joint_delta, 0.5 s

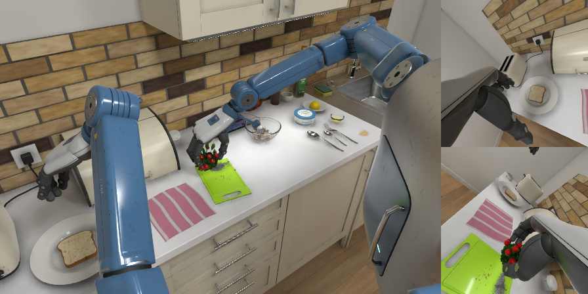R joints 32 88 -56 113 77 -27 -11, 608 -502 1030, 13 -8 -99, 81 59 6, 63, tips 21 19 176, 33 104 177, 9 102 179, -14 61 79, -31 59 72. L joints 61 6 -50 93 23 -103 52, 801 -74 1230, 0 0 -100, -100 0 0, 136, tips 21 15 175, 30 -148 177, 6 -149 178, -18 -150 173, -40 -147 146. Torso joints 567. Camera 370 439 1765, 16 -80 -58, -98 -19 -2

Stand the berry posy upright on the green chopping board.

R490481517371949399181485t501518499i500496500m499484495r499500500l501500500
